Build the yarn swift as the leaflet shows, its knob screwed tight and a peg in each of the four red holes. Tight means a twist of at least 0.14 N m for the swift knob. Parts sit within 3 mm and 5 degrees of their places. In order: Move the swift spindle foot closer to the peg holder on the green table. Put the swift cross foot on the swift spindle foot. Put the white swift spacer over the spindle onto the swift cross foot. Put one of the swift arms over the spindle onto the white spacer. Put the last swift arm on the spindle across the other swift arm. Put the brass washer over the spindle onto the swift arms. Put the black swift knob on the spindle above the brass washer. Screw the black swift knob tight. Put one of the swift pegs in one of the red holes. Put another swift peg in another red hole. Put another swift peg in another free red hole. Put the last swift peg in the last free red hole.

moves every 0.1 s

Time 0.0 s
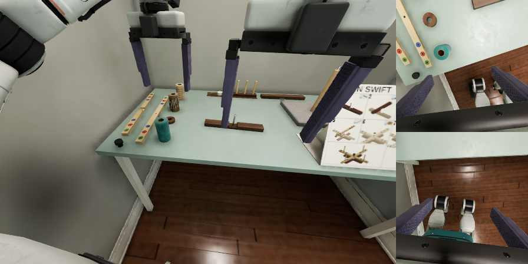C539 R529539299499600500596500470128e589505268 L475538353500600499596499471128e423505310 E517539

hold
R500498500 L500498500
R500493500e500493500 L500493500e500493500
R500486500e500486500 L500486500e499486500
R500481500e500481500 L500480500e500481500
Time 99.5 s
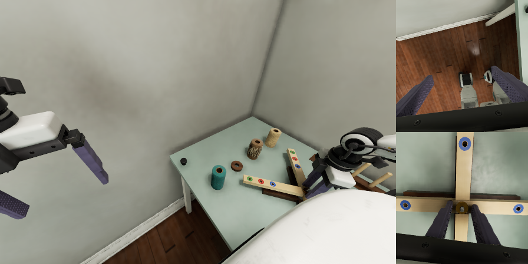C539 R606627314500600500463500407042e631526251 L431570284501600500587499550128e385508224 E470539

R493484502500497500500
R483478505500495500504
R468481512500492500500
R457487518500490500500
R455490519499490500500e500513540
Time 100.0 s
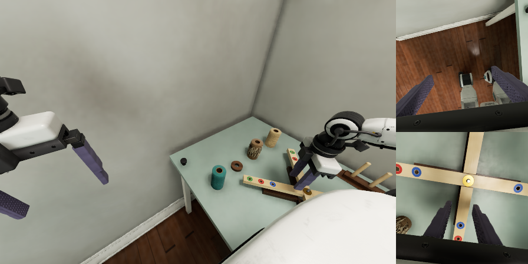C539 R590617320500600501477501403046e631527258 L431570284501600500587499550128e385508224 E470539

R455491519500490500500
R454493520500490500500
R453496521500490500500
R454497524500490501500
R455497524500490501504
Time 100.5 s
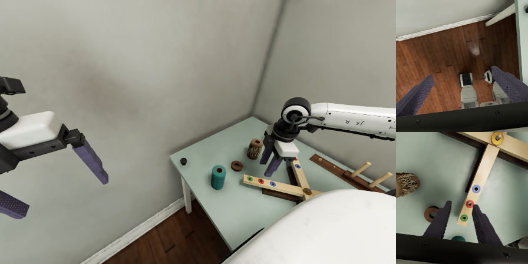C539 R565614332500600500496500400046e626535285 L431570284501600500587499550128e385508224 E470539

R455498523500490500500
R455498524501490500500
R456498525501490501500
R456499523501490501500e466511538
R454500521500490500500e463508536
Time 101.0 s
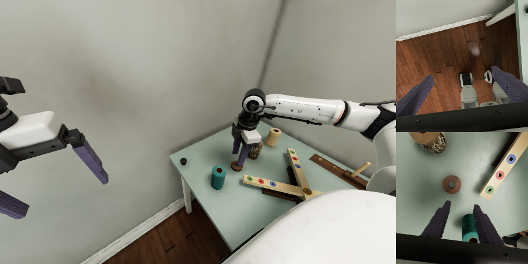C539 R540613345500600500516500401050e609543310 L431570284501600500587500550128e385508224 E470539

R452499521501490500500
R452500519501490500500
R453500517501490500500
R454500515500489501503
R453503512500490501500
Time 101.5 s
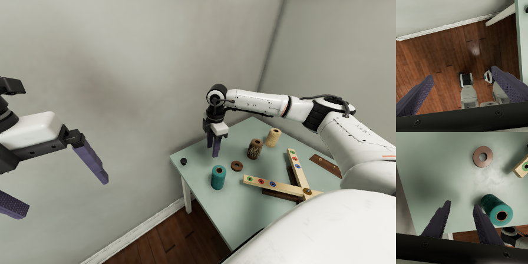C539 R513613355500600499535499406050e585548326 L431570284501600500587499550128e385508224 E470539

R451507509501490501500
R450509507501490500500
R451509506501490500496
R454511505501490501500
R459516504501490501500
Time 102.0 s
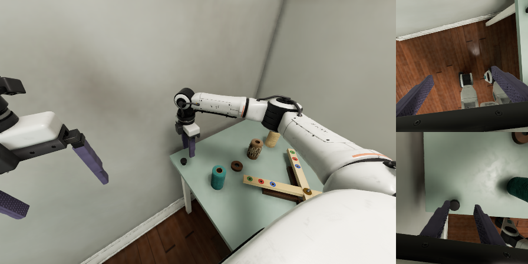C539 R486619358500600499552499415053e558551332 L431570284501600500587499550128e385508224 E470539

R470520502501492501506
R486521502
R499517502
R502509500
R501502500
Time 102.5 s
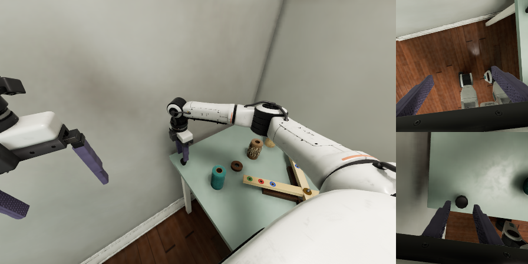C539 R481627358500600500557500418049e550555331 L431570284501600500587499550128e385508224 E470539

hold
hold
R500508501
R500517502
R500521501
R500522500
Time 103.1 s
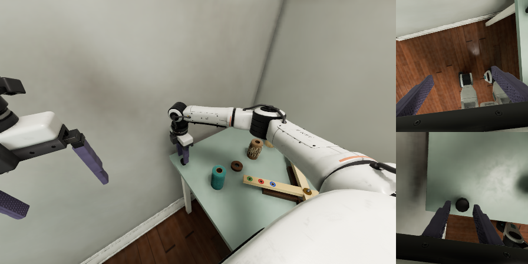C539 R481633359499600500557500418049e550557330 L431570284501600500587499550128e385508224 E470539

R500520500
R500516500
R500508500
hold
hold
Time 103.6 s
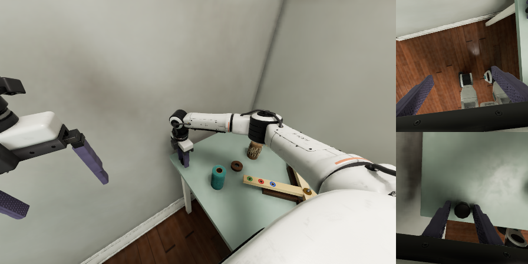C539 R481640359499600500557500417049e549560329 L431570284501600500587499550128e385508224 E470539

R500500500500500500460
R500500500500500500460
R500500500500500500460
hold
R500500500500500500460
R500500500500500500490
R500500500500500500490
R500500500500500500490
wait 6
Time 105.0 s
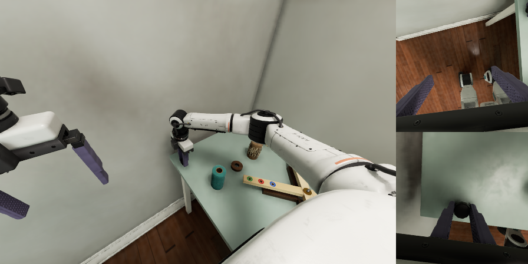C539 R481640359499600500556500417033e549560329 L431570284501600500587499550128e385508224 E470539

R500488500500499500500
R503477500500498500500
R513475498500496500500
R524477497500494500500
R534476496499493500500
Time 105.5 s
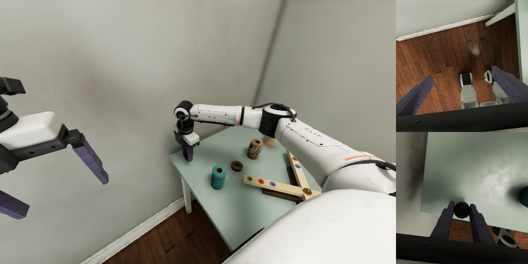C539 R488628358499600501563501422033e557556331 L431570284501600500587499550128e385508224 E470539

R541474496499492499500
R546476495499491499500
R548480495499490499500
R549485497499491500500
R549488499499491500500
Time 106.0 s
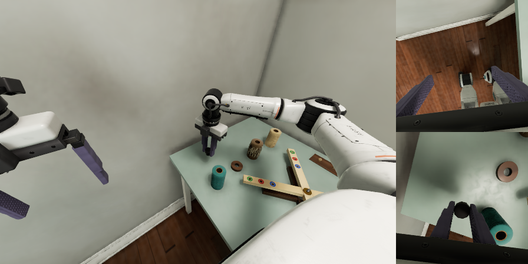C539 R514617356499600501575501434033e581549327 L431570284501600500587499550128e385508224 E470539

R550491499499491499500
R551492499500491499500
R551492497500491499500
R550493495499490499500
R550497494499490500500
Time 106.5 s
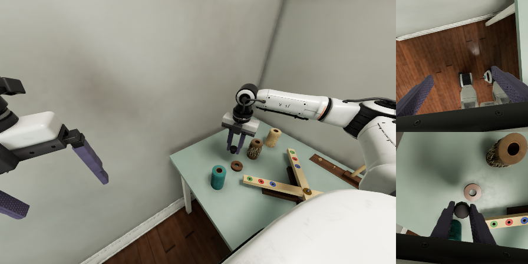C539 R542613354499600500586501449033e604545315 L431570284501600500587499550128e385508224 E470539

R551501494500491500500
R549504492500492499500
R544505491500492499500
R531508493499494500500
R518509496499496500500
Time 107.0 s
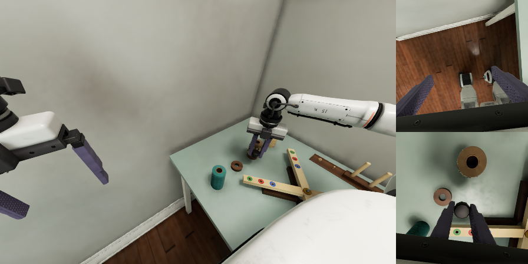C539 R565616350499600500592501462033e618540299 L431570284501600500587499550128e385508225 E470539

R508506498500498499500
R502502500
hold
hold
B496500501
R500500500 B483500503
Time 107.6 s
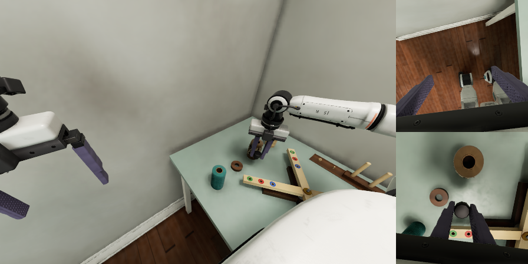C539 R566617350500600500593500463033e619540297 L431570284501600500587499550128e385508224 E470539

B467500505
B456500507
B454500507
B461500506
B475500504
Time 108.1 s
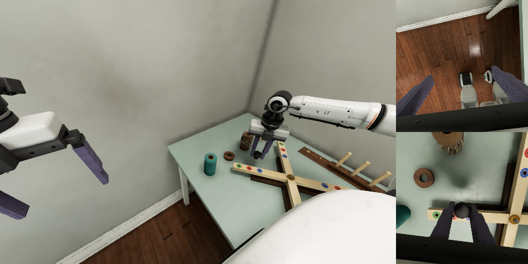C539 R566617350499600500593501463033e619540298 L431570284501600500587499550128e385508225 E470539

B491499499
B500499486
B501500470
R501500500 B499501461
L502499499 B498500464
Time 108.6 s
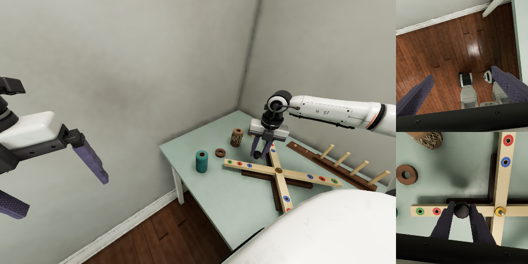C539 R566617350500600500593500463033e619540297 L431570284501600500587499550128e385508224 E470539

B499500478
hold
R499500500 L498501500
L498500499
hold
